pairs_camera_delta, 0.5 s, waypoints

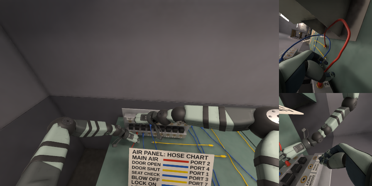R -1 180 570, -10 44 89, -98 -18 -2, 0, tips 12 37 104, 20 42 105, 6 43 105, -8 36 47. L -32 368 710, 18 59 79, -95 -10 29, 17, tips 13 -18 104, 12 -60 105, 6 -37 62, -8 -34 55. Base. Camera 1595, 0 -82 -58

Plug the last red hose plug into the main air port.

R: position x=+0 y=+0 z=+0 thumb thumb_x=+1 thumb_y=+9 thumb_z=-3 index index_x=-1 index_y=-5 index_z=-2 middle middle_x=+0 middle_y=-4 middle_z=-2 ring ring_x=+0 ring_y=+0 ring_z=+0 | L: position x=-5 y=+12 z=-4 rotation rx=-2.6 ry=+2.4 rz=+3.4 grip=-1 thumb thumb_x=+0 thumb_y=+0 thumb_z=+0 index index_x=+0 index_y=+0 index_z=+0 middle middle_x=+0 middle_y=+0 middle_z=+0 ring ring_x=+0 ring_y=+0 ring_z=+0 | base forward=+0 left=+0 turn_left=+0.0
